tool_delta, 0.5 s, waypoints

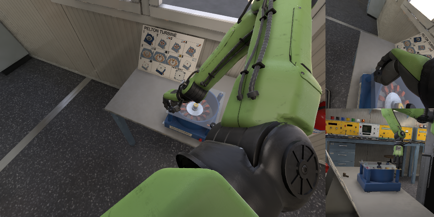R 40 572 365, 5 100 -8, -64 9 76, 17, tips 17 31 124, 24 62 126, 6 63 125, -10 43 56. Base. Head -37 57. Camera 748, 0 84 54, 100 0 0

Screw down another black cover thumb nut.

R501499501495498528485t500519493i498490496m500490495r500500500 B500500500
